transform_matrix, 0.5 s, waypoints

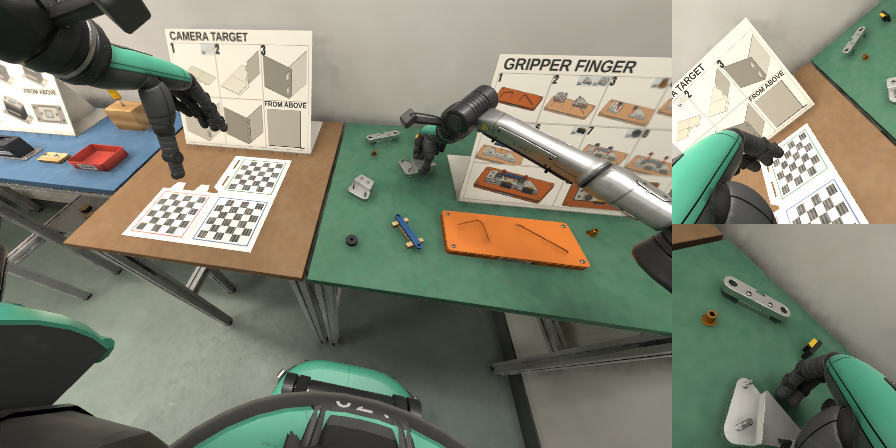R 673 -121 28, 0 0 -100, 99 11 0, 54, tips 15 12 124, 24 81 125, 6 81 125, -10 40 66, -22 39 59. L 396 270 232, 0 0 -100, -100 0 0, 96, tips 15 12 123, 21 -106 124, 4 -106 125, -13 -107 122, -28 -104 102. Base. Camera 139 14 422, 59 12 -80, 17 -99 -2
right matrix: -0.112 0.994 0.000 0.673 0.994 0.112 -0.002 -0.121 -0.002 0.000 -1.000 0.028; gripper: 0.054; thumb: 0.015 0.012 0.124; index: 0.024 0.081 0.125; middle: 0.006 0.081 0.125; ring: -0.010 0.040 0.066; little: -0.022 0.039 0.059
left matrix: 0.000 -1.000 -0.001 0.396 -1.000 0.000 0.000 0.270 0.000 0.001 -1.000 0.232; gripper: 0.096; thumb: 0.015 0.012 0.123; index: 0.021 -0.106 0.124; middle: 0.004 -0.106 0.125; ring: -0.013 -0.107 0.122; little: -0.028 -0.104 0.102
base: 0.000 0.000 0.000

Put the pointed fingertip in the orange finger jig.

right matrix: -0.112 0.994 0.002 0.673 0.994 0.112 -0.001 -0.122 -0.002 0.001 -1.000 0.025; gripper: 0.037; thumb: 0.015 0.023 0.124; index: 0.024 0.071 0.125; middle: 0.006 0.071 0.125; ring: -0.010 0.041 0.066; little: -0.021 0.039 0.059
